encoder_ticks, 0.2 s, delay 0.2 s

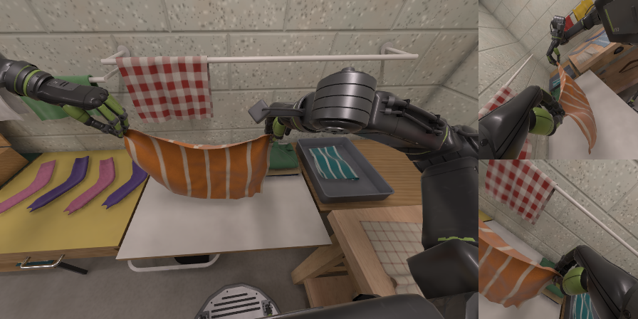R joints 88 47 -59 135 58 -101 76, 431 -143 324, 24 6 -97, 97 0 24, 0, tips 15 43 123, 21 56 125, 4 54 124, -13 50 122, -28 52 109. L joints 79 51 -42 79 121 -98 -52, 473 246 350, 1 -26 -97, 0 97 -26, 0, tips 15 -48 121, 22 -55 125, 4 -57 124, -12 -52 121, -28 -54 109. Torso joints 436. Base. Head -8 45. Camera 104 -11 587, 70 -10 -71, -14 -99 0
3050,2587,1374,3585,2713,894,2915,0,15,43,123,21,56,125,4,54,124,-13,50,122,-28,52,109,2942,2630,1565,2945,3428,932,1459,0,15,-48,121,22,-55,125,4,-57,124,-12,-52,121,-28,-54,109,436,0,0,2048,1957,2560

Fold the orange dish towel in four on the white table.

3074,2574,1373,3604,2721,866,2904,0,18,58,117,20,46,121,5,51,123,-13,51,122,-28,52,109,2910,2649,1568,2963,3420,956,1458,0,17,-57,117,21,-47,121,5,-53,123,-12,-52,121,-28,-54,109,436,0,0,2048,1955,2561
